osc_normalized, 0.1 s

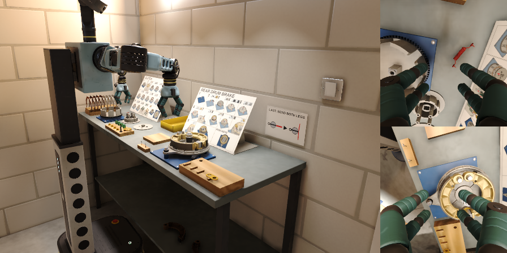R 303 -335 200, 0 0 -100, 99 -17 0, 45, tips 19 -30 131, 19 30 131, -19 30 131, -19 -30 131. L 380 484 103, -1 0 -100, 98 22 -1, 49, tips 19 33 131, 19 -32 131, -19 -32 131, -19 32 131. Base. Camera -352 -1470 527, 54 79 -29, 83 -56 0

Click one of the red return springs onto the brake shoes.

[0.000, 0.000, 0.000, 0.000, 0.000, 0.000, 0.19, 0.000, 0.000, 0.000, 0.000, 0.000, 0.000, 0.000, 0.000, 0.000, 0.000, 0.000, 0.000, 0.019, 0.037, -0.037, 0.001, -0.001, 0.206, 0.12, 0.000, 0.000, 0.000, 0.000, 0.000, 0.000, 0.000, 0.000, 0.000, 0.000, 0.000, 0.000, 0.000, 0.000, 0.000]
